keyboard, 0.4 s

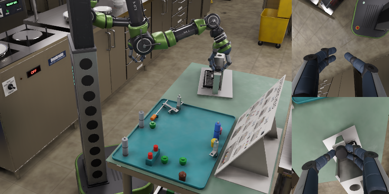R 364 716 1479, -3 100 1, -85 -3 53, 23, tips 0 -20 145, 12 20 147, -12 20 147. L -48 862 1907, 18 98 7, -93 19 -33, 20, tips 0 19 145, 12 -18 147, -12 -18 147. Base. Camera 1772, 0 51 86, 100 0 0

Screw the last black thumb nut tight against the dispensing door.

R> z5 thumb 0 -4 0 index 0 4 0 middle 0 3 0
